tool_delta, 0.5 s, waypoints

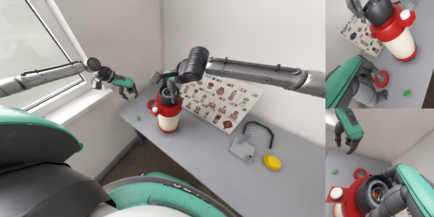R 17 337 355, -5 100 5, -38 -6 92, 91, tips 15 -7 124, 21 101 126, 4 98 126, -12 95 122, -28 98 106. L -184 423 412, 0 100 0, -97 0 -26, 17, tips 15 -25 124, 16 -69 125, 6 -44 74, -10 -40 66, -22 -39 60. Base. Head 19 48. Camera 1345, -2 79 62, 100 2 0

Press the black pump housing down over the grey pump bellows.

R500499500500500500505t500492497i500509496m500510498r500514498l499509494 L500500500500500500501t500500500i500500500m500500499r500500500l500500500 B500500500
